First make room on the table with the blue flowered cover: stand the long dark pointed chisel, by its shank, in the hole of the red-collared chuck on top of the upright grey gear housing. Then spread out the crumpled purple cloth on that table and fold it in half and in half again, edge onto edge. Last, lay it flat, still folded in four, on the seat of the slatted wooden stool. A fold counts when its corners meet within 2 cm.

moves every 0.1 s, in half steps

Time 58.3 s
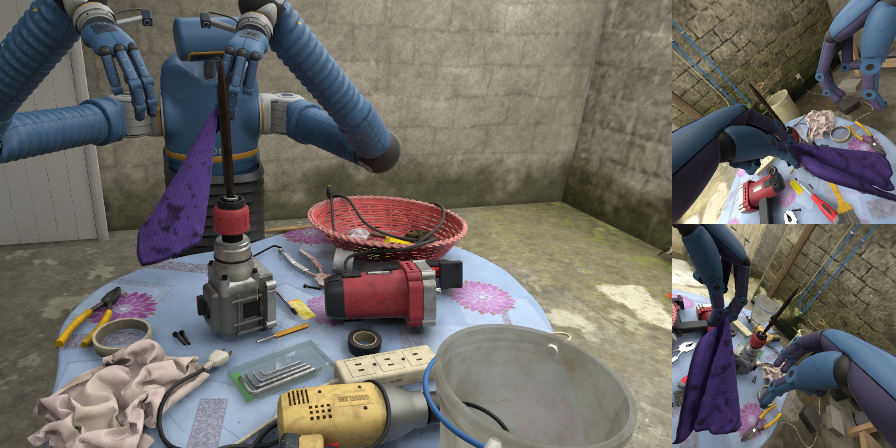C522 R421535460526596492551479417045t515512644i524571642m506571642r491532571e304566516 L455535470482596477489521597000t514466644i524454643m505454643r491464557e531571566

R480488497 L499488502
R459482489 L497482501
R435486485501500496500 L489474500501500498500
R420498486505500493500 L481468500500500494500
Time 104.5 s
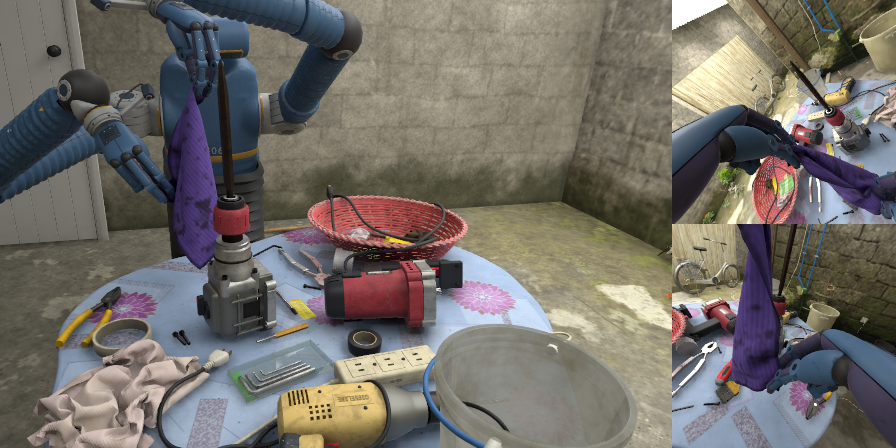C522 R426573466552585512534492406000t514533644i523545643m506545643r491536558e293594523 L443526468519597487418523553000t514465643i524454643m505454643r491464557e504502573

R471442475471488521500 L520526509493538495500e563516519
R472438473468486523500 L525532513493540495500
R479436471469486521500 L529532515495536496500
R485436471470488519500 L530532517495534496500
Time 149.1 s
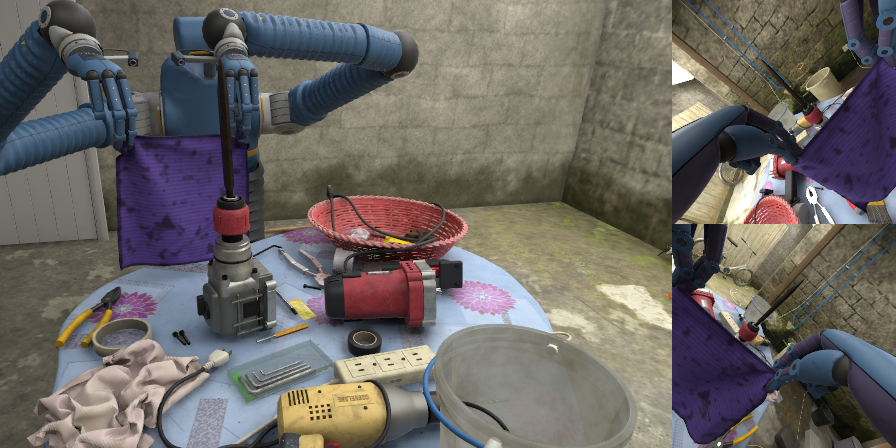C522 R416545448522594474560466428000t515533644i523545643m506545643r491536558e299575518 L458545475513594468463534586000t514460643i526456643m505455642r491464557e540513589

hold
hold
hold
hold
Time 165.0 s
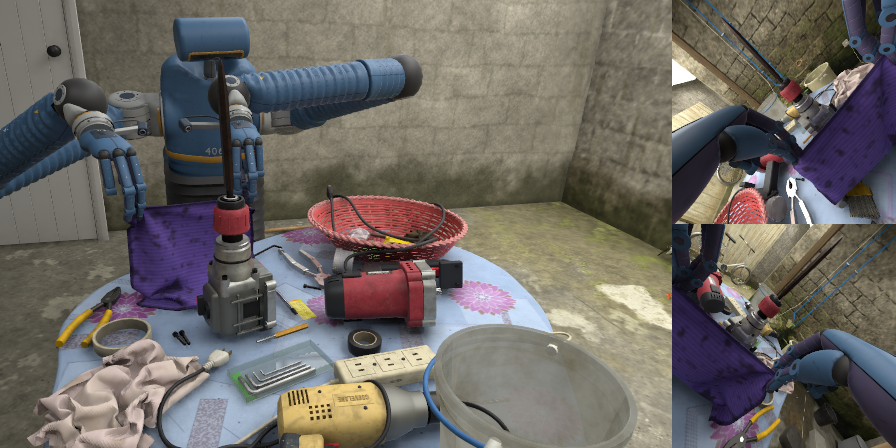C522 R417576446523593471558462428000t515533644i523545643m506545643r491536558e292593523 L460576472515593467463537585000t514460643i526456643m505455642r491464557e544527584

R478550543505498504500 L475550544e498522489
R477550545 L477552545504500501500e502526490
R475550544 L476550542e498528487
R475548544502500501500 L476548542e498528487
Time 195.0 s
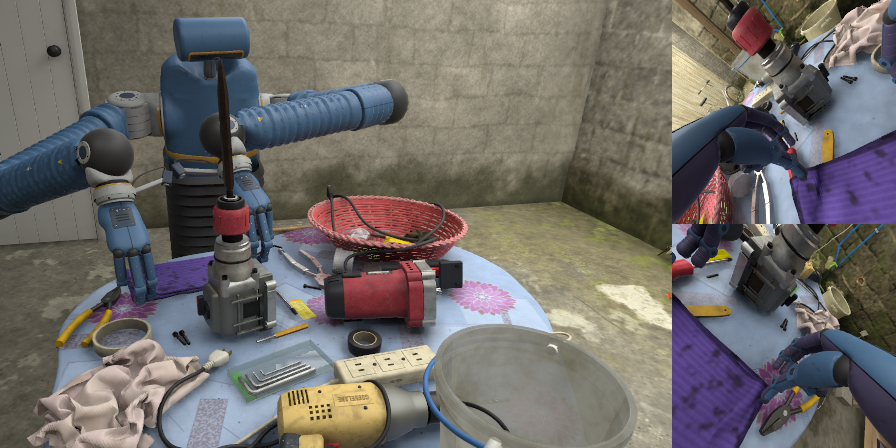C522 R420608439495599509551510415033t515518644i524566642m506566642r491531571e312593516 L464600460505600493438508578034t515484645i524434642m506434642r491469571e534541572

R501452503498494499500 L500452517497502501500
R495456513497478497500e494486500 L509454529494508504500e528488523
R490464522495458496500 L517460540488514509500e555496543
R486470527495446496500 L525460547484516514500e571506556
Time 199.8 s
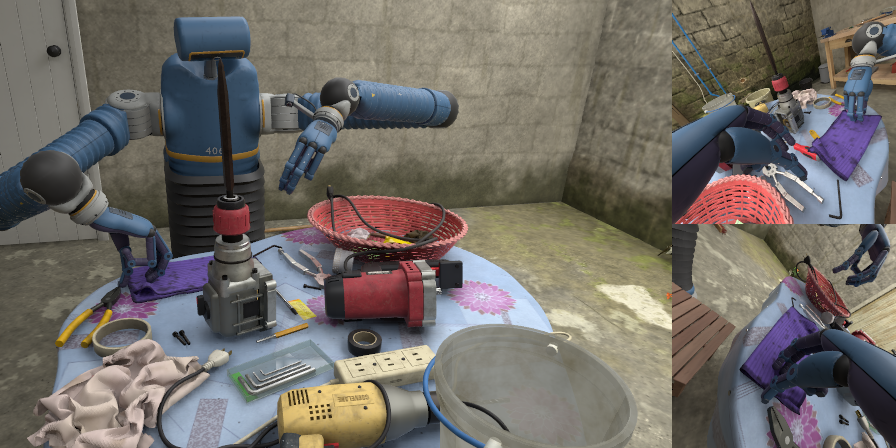C522 R412611455503600502589497546032t515518644i524565642m506565642r491531571e310602519 L480575493458589480497521598034t515484645i524434642m506434642r491469571e579552622

Rt500505500i500495500m500495500
Rt500505500i500495500m500495500
Rt500505500i500494500m500495500
R499500502t500505500i500494500m500495500
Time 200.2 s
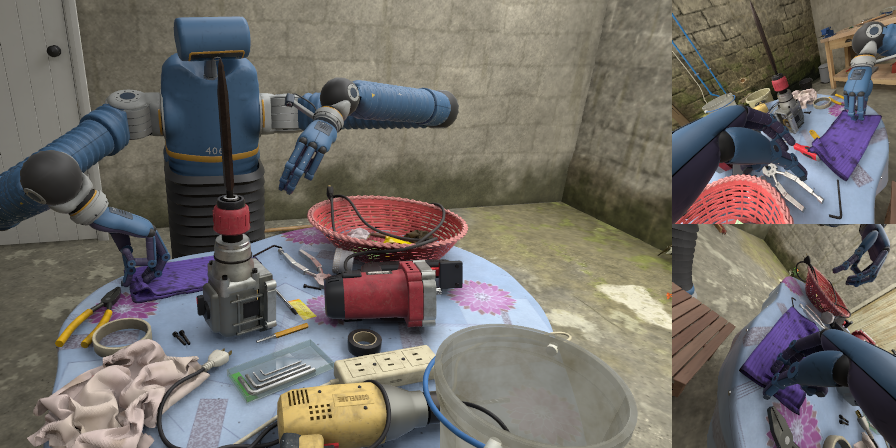C522 R412611455503600502589497546019t515525644i524558643m506558642r491531571e310602519 L480575493458589480497521598034t515484645i524434642m506434642r491469571e579552622

R499502502t500505500i500494500m500495500
R497504501t500505500i500494500m500495500
Ri500494500m500495500
Rt500504499i500494499m500495500
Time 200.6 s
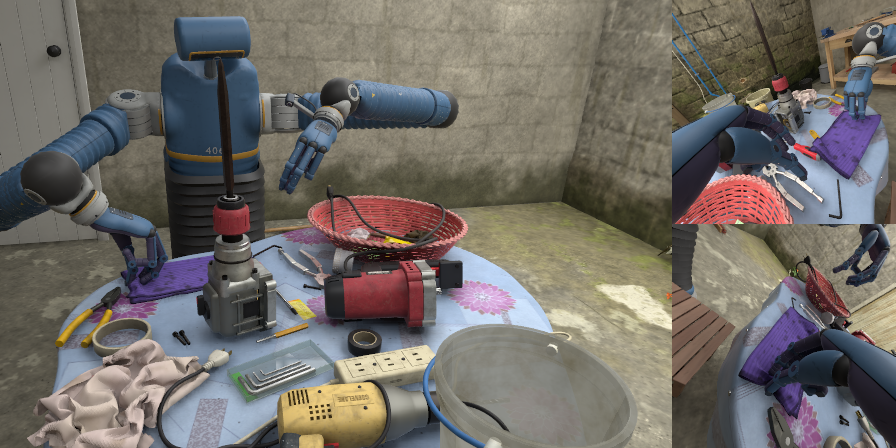C522 R412612455503600502589496546008t515529644i524551643m506552642r491531571e310603519 L480575493458589480497521598034t515484645i524434642m506434642r491469571e579552622

Rt500504499m500495500
R497502501t500505500i499500500m500495500
Rt500505499m500495500
Rt500506500i499497499m499497498r500500499
Rt501514499i499493497m499494496r500501497
R498502499t501522498i498489496m499491495r500500496
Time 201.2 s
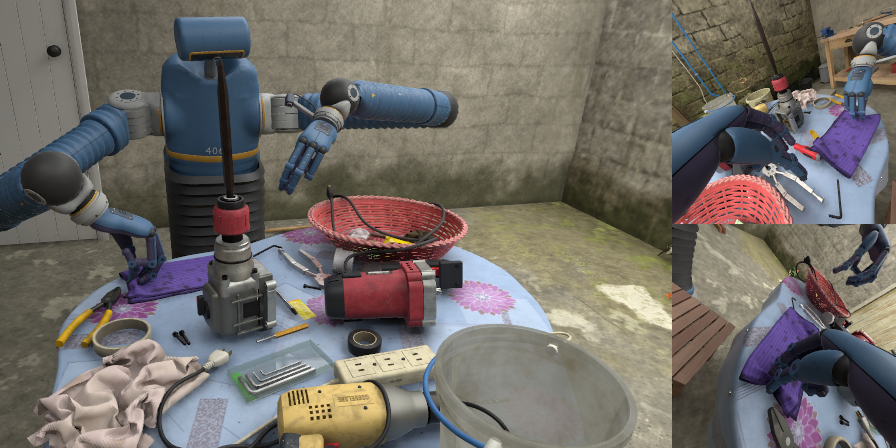C522 R412612456503600502588496546003t515532644i524550642m506549642r491531570e309603519 L480576493458589480497521598034t515484645i524434642m506434642r491469571e579552622

R498500499m500491495r500500496
Ri497490496r500501496
Rt502521497r500501496
Rr500501497
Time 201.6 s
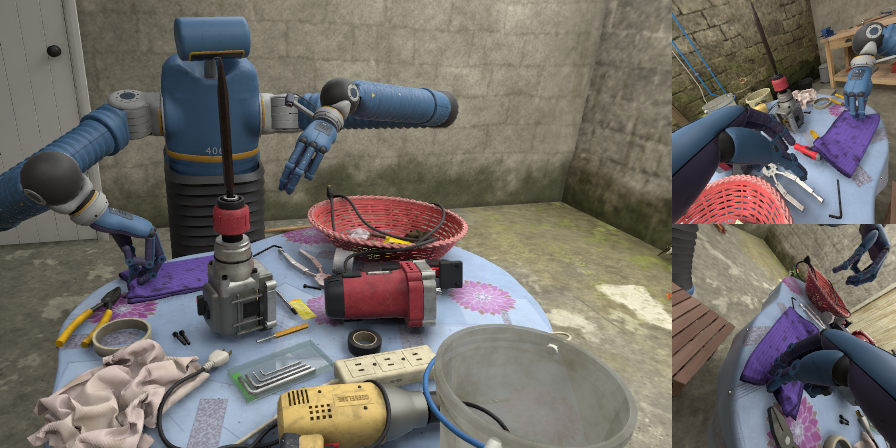C522 R412612455503600502589497546000t515534644i524549642m507549642r491533564e310603519 L480575493458589480497521598034t515484645i524434642m506434642r491469571e579552622

Rr500501497
Rm499490495r500501497
R499494502r500501497
R497490501r500501498
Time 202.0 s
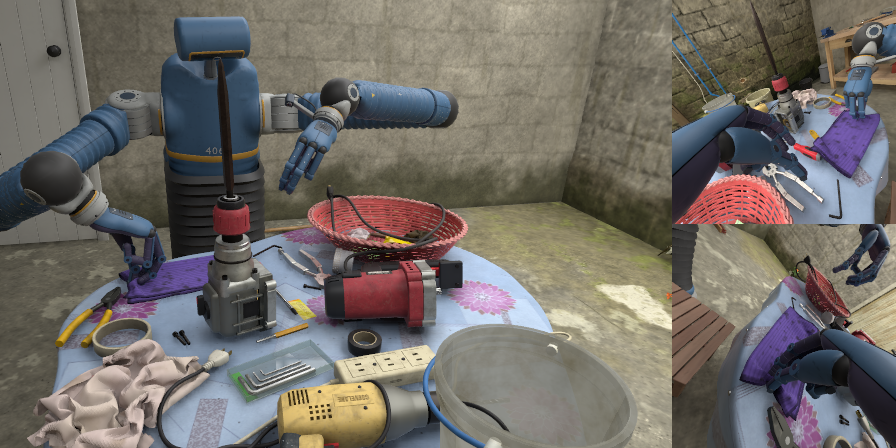C522 R412612455503600502589497546000t515533644i524549642m507549642r491534560e310603519 L480575493458589480497521598034t515484645i524434642m506434642r491469571e579552622

R497482501r500502498
R497470501
R499466502
R499472502
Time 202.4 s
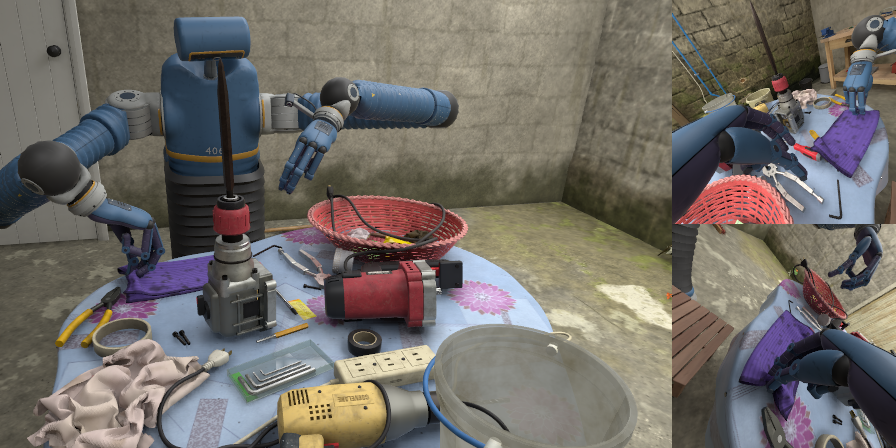C522 R412607455503600502589497546000t515533644i524549642m507549642r491536558e310600518 L480575493458589480497521598034t515484645i524434642m506434642r491469571e579552622

R499480502
hold
hold
R497496501
hold
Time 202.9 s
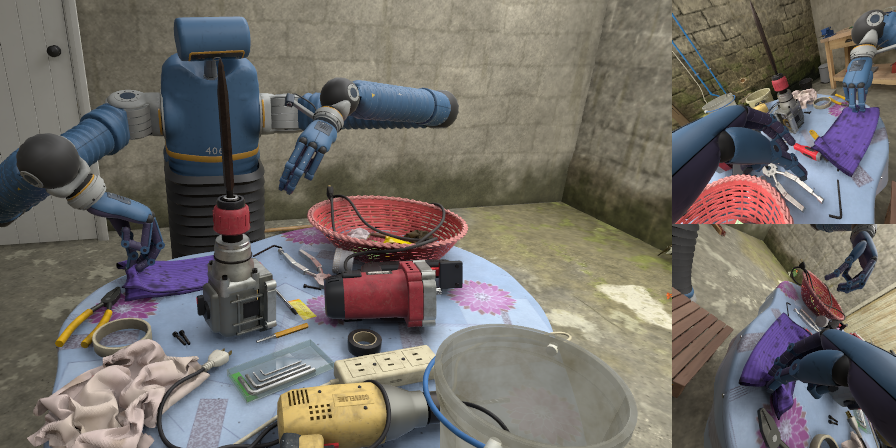C522 R412605455503600502589497546000t515533644i524549642m507549642r491536558e311599518 L480575493458589480497521598034t515484645i524434642m506434642r491469571e579552622

hold
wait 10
R497490501
R494480498
R491470495
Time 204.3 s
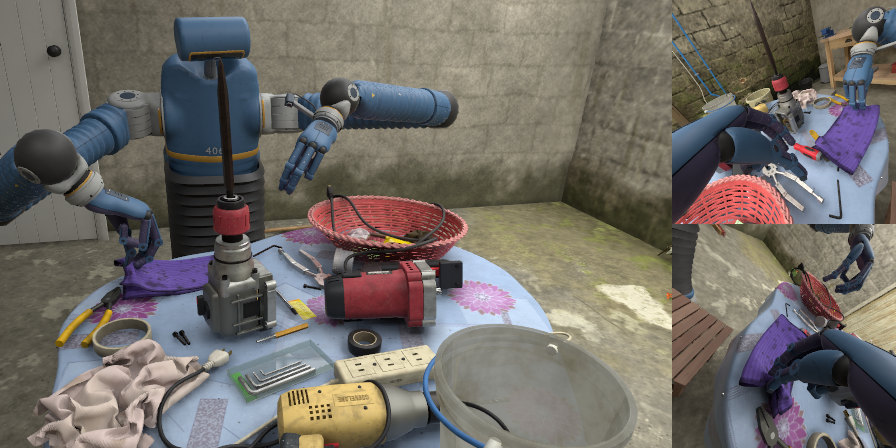C522 R411603455503600502589497546000t515533644i524549642m507549642r491536558e311599518 L480575493458589480497521598034t515484645i524434642m506434642r491469571e579552622

R489466494
R492464497497500503500
R498462499495500509500
R503460503493500512500
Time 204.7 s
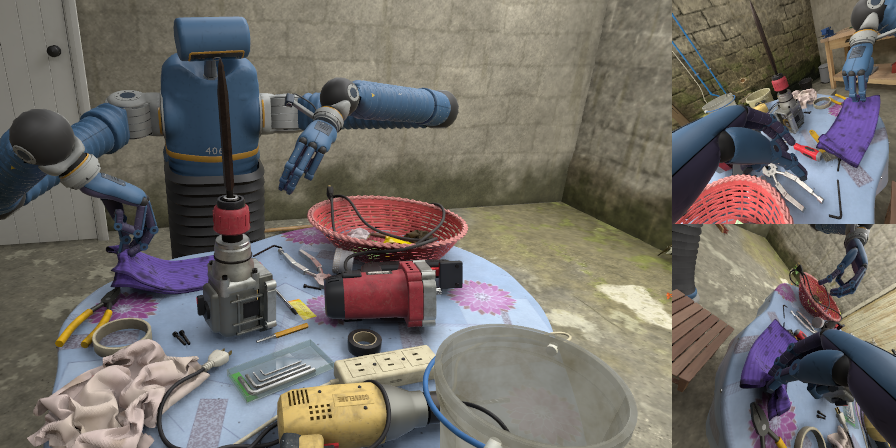C522 R410595454499600499589501546000t515533644i524549642m507549642r491536558e312594516 L480575493458589480497521598034t515484645i524434642m506434642r491469571e579552622

R507462505493500514500
R509468505493500512500e519468490
R507476505495500509500
R501484503
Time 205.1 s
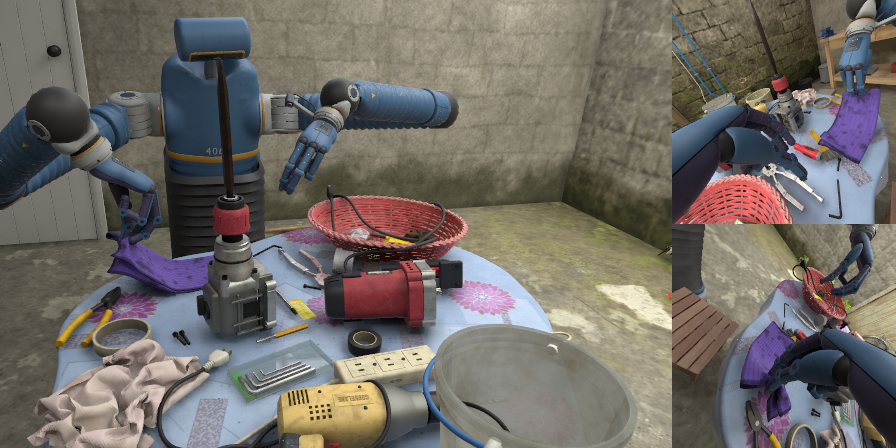C522 R411590454491599495588510546000t515533644i524548642m507549642r491536558e314587515 L480576493458589480497521598034t515484645i524434642m506434642r491469571e579552622

hold
R497496501
hold
hold
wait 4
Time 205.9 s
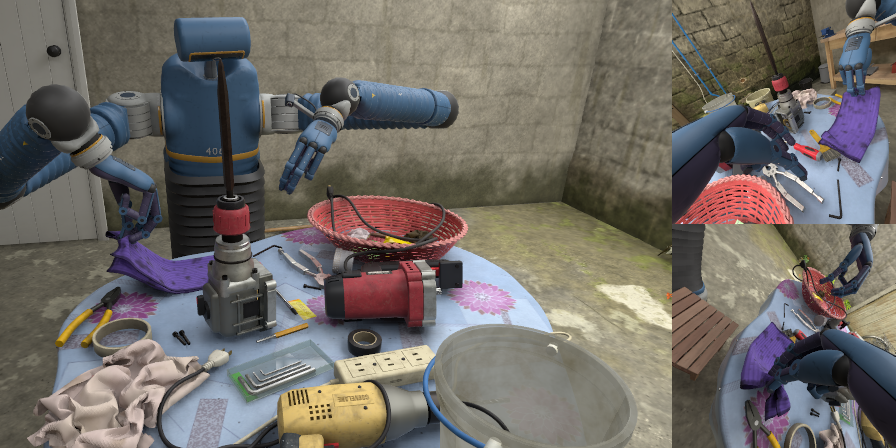C522 R411589454491599495588510546000t515533644i524548642m507549642r491536558e315587514 L480575493458589480497521598034t515484645i524434642m506434642r491469571e579552622

R503488503
R510476508
R521462514
R528452517
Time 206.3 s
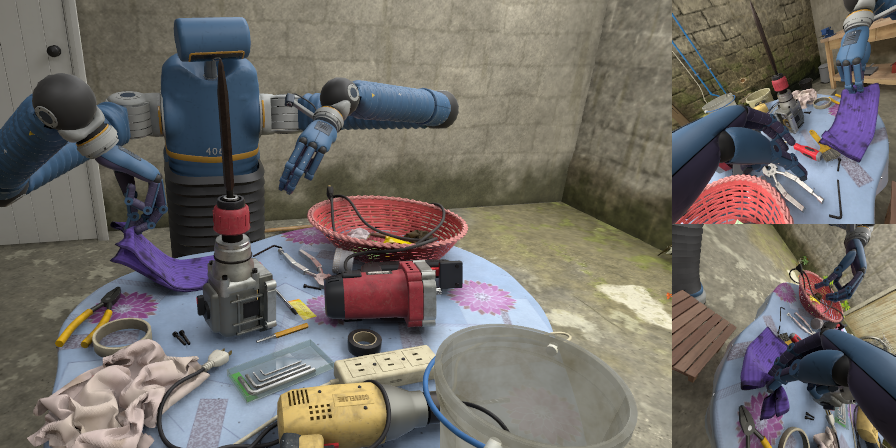C522 R414585455491599495588510546000t515533644i524548642m507549642r491536558e317585514 L480575493458589480497521598034t515484645i524434642m506434642r491469571e579552622

R532444518
R536442519501500498500
R541446523504500495500
R544452525505500493500
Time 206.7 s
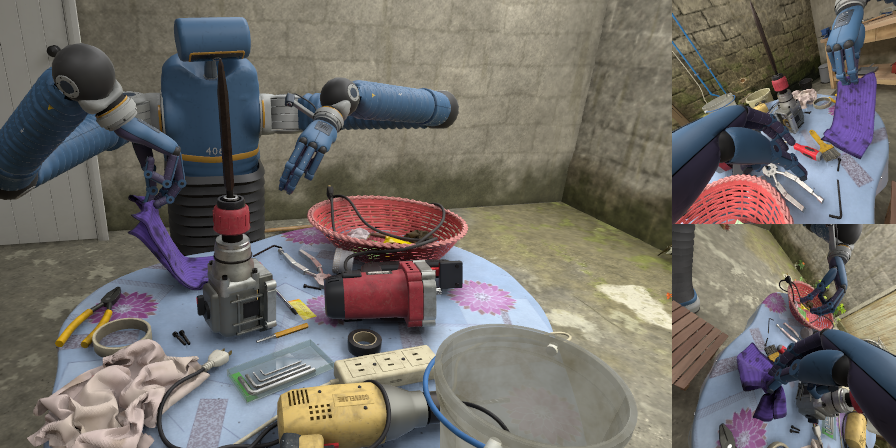C522 R423573460493600497588508546000t515533644i524549642m507549642r491536558e324580512 L480575493458589480497521598034t515484645i524434642m506434642r491469571e579552622

R542456524503500491500e534486495
R539460522504500489500e529488496
R530468517505502491500
R519480511504502495500 L497498501
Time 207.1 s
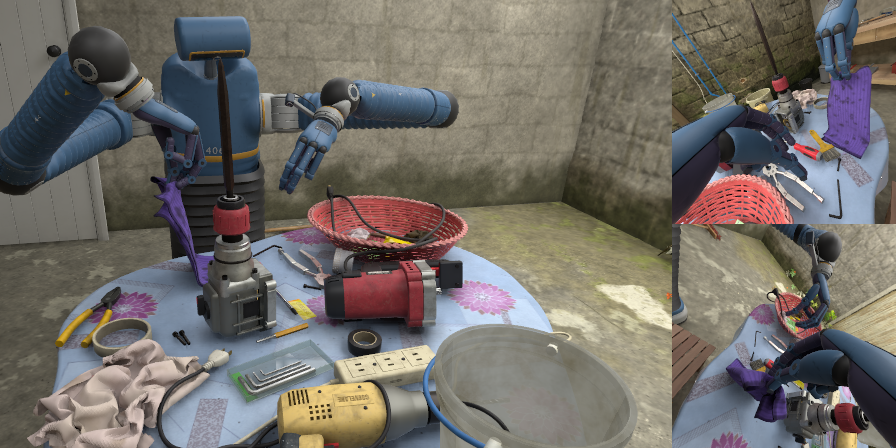C522 R431566464499600500589501546000t515533644i524549642m507549642r491536558e329577511 L480575493458589480497521598034t515484645i524434642m506434642r491469571e579552622

R509488505
hold
hold
hold
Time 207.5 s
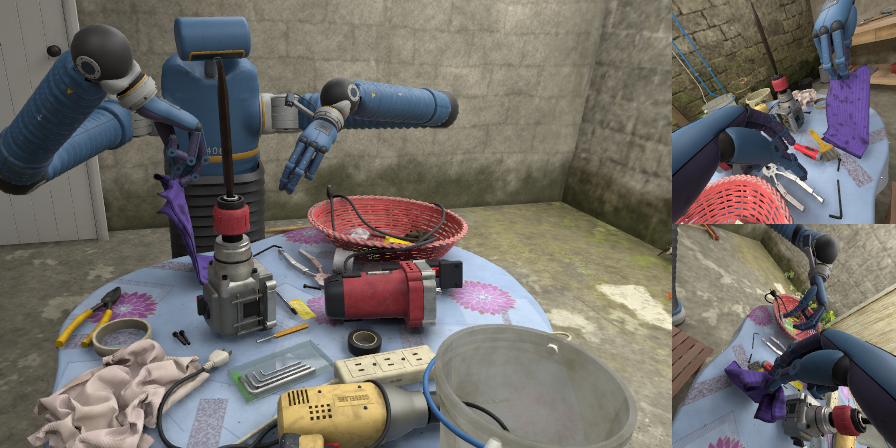C522 R432565464500600500589500546000t515533644i524549642m507549642r491536558e330577511 L480575493458589480497521598034t515484645i524434642m506434642r491469571e579552622

hold
hold
hold
hold
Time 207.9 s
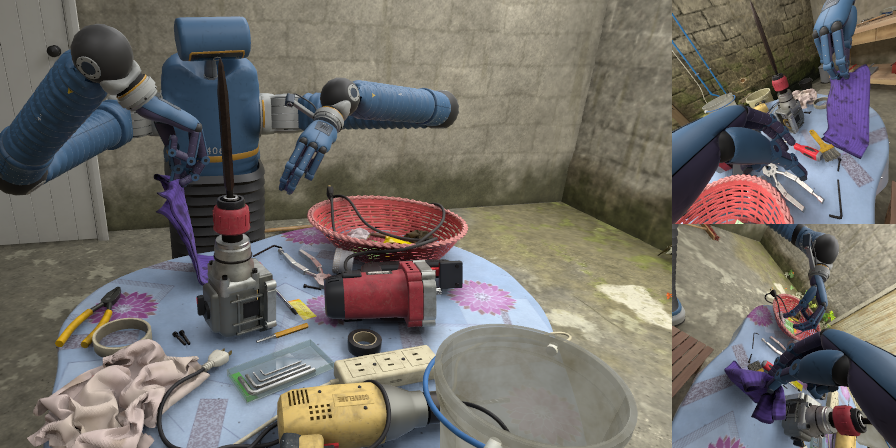C522 R432565464500600500589500546000t515533644i524549642m507549642r491536558e330577511 L480575493458589480497521598034t515484645i524434642m506434642r491469571e579552622

hold
hold
hold
hold
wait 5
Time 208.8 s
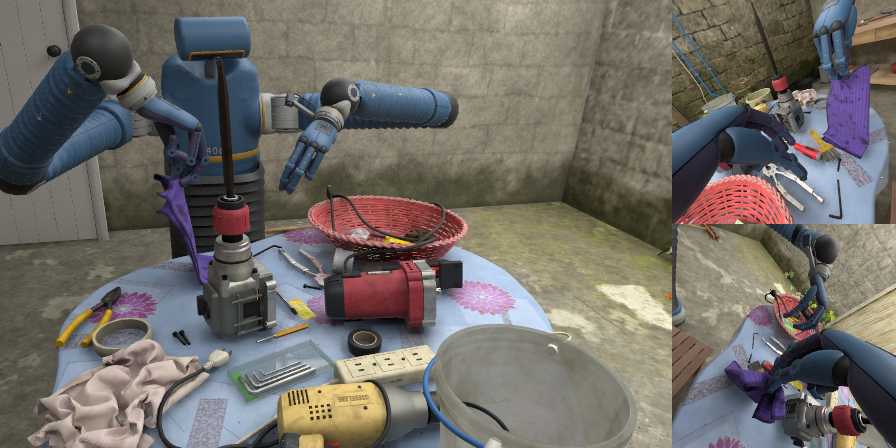C522 R432565464500600500589500546000t515533644i524549642m507549642r491536558e330577511 L480575493458589480497521598034t515484645i524434642m506434642r491469571e579552622

R497490501
R497482501
R499470502
R499460504
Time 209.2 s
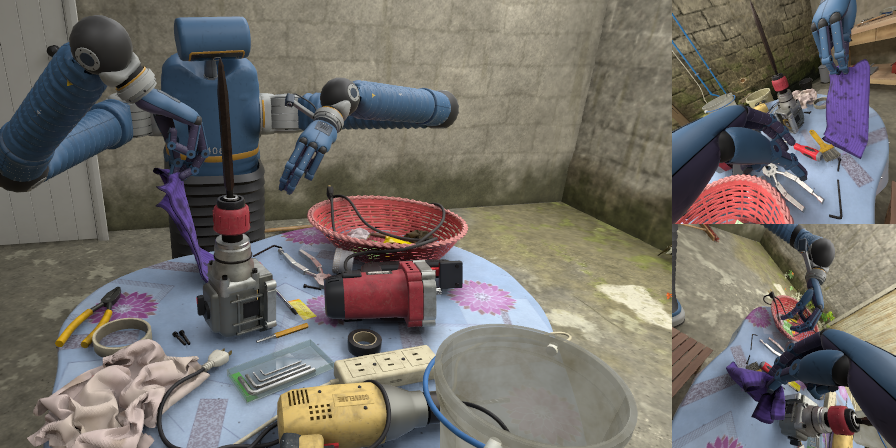C522 R433561464500600500589500546000t515533644i524549642m507549642r491536558e331575511 L480575493458589480497521598034t515484645i524434642m506434642r491469571e579552622

R497454503
R492452499
R483456494
R471464492e496476501
